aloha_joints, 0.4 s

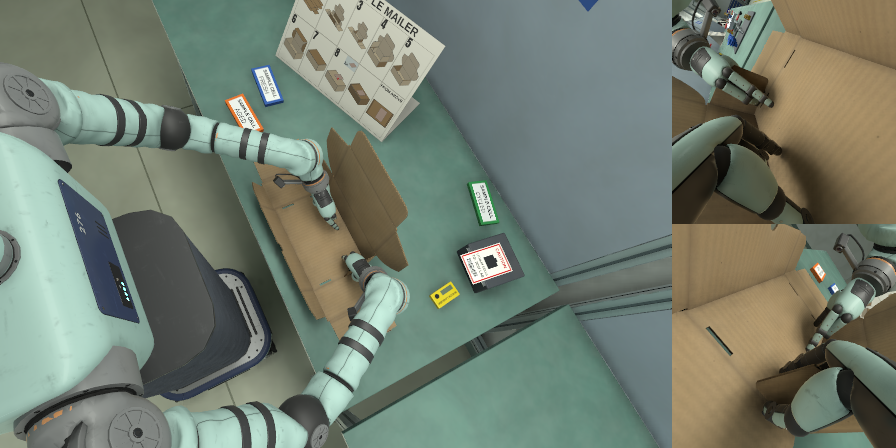R joints 37 27 -39 67 98 -74 -52, 470 -114 14, 10 1 -100, -2 100 1, 17, tips 14 31 103, 17 79 107, 3 43 106. L joints 33 18 -37 70 77 -65 -45, 478 47 11, 22 0 -98, -8 100 -2, 55, tips 9 8 104, 9 -82 105, 5 -38 53. Torso joints 391. Base. Camera 231 -232 971, 25 24 -94, 89 -44 12
[0.584, 0.310, -0.647, 1.230, 1.350, -1.136, -0.793, 0.69, 0.009, 0.008, 0.104, 0.009, -0.082, 0.105, 0.005, -0.038, 0.053, 0.637, 0.467, -0.688, 1.171, 1.704, -1.283, -0.916, 0.22, 0.014, 0.031, 0.103, 0.017, 0.079, 0.107, 0.003, 0.043, 0.106, 0.391, 0.000, 0.000, 0.000]

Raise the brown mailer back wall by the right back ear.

[0.576, 0.363, -0.625, 1.331, 1.409, -1.190, -0.728, 0.03, 0.013, -0.032, 0.106, 0.015, -0.044, 0.104, 0.005, -0.037, 0.054, 0.637, 0.446, -0.691, 1.127, 1.690, -1.267, -0.944, 0.03, 0.014, 0.039, 0.101, 0.017, 0.078, 0.107, 0.004, 0.036, 0.103, 0.390, 0.000, 0.000, 0.000]
